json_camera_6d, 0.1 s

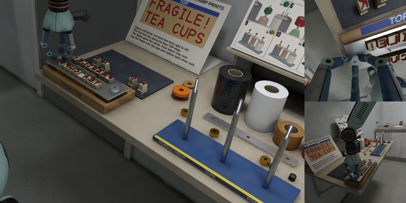R -296 -152 1109, -12 82 56, 0 56 -83, 21, tips 0 -19 146, 15 9 145, -16 9 146. Base. Camera 589, 11 -82 -56
{"arm": {"position": [-0.296, -0.152, 1.109], "rotation": [0.993, 0.097, 0.072, 0.004, 0.564, -0.825], "gripper": 0.021, "thumb": [0.000, -0.019, 0.146], "index": [0.015, 0.009, 0.145], "middle": [-0.016, 0.009, 0.146]}, "base": [0.000, 0.000, 0.000]}

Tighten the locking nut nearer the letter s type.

{"arm": {"position": [-0.296, -0.153, 1.109], "rotation": [0.991, 0.063, 0.122, 0.065, 0.569, -0.820], "gripper": 0.007, "thumb": [0.000, -0.020, 0.146], "index": [0.016, 0.009, 0.145], "middle": [-0.017, 0.010, 0.146]}, "base": [0.000, 0.000, 0.000]}
